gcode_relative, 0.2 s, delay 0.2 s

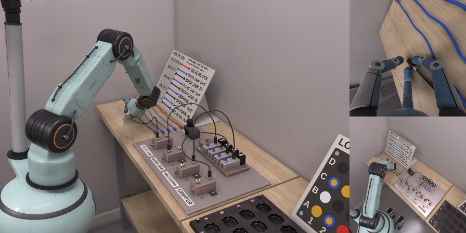R 438 378 14, -8 77 -63, 7 -63 -77, 22, tips 0 -19 147, 16 10 147, -17 10 147. Camera -279 -1015 755, 53 73 -44, 81 -59 -2

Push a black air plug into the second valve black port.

G91 G1 X0.0 Y0.7 Z-1.5 A0.0 B0.0 C0.0 S22.3
